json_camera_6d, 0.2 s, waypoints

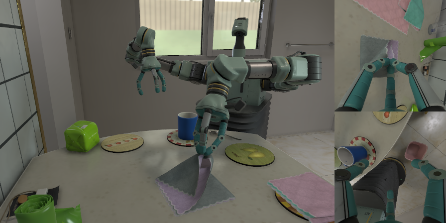R -59 -96 1048, 15 98 10, -29 -5 96, 105, tips 0 -61 147, 53 30 146, -52 30 147. L 96 97 612, -28 92 -28, -37 -37 -85, 0, tips 0 7 148, 8 -4 149, -8 -3 148. Camera 393, -1 -95 -30
{"right": {"position": [-0.059, -0.096, 1.048], "rotation": [-0.947, 0.169, -0.274, -0.286, -0.053, 0.957], "gripper": 0.105, "thumb": [0.000, -0.061, 0.147], "index": [0.053, 0.030, 0.146], "middle": [-0.052, 0.030, 0.147]}, "left": {"position": [0.096, 0.097, 0.612], "rotation": [0.884, 0.135, -0.447, -0.373, -0.375, -0.849], "gripper": 0.000, "thumb": [0.000, 0.007, 0.148], "index": [0.008, -0.004, 0.149], "middle": [-0.008, -0.003, 0.148]}}

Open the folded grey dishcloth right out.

{"right": {"position": [-0.059, -0.096, 1.048], "rotation": [-0.947, 0.168, -0.274, -0.286, -0.054, 0.957], "gripper": 0.105, "thumb": [0.000, -0.061, 0.147], "index": [0.053, 0.030, 0.146], "middle": [-0.053, 0.031, 0.147]}, "left": {"position": [0.096, 0.098, 0.611], "rotation": [0.884, 0.137, -0.447, -0.372, -0.373, -0.850], "gripper": 0.000, "thumb": [0.000, -0.006, 0.141], "index": [-0.009, 0.005, 0.139], "middle": [0.007, 0.004, 0.140]}}
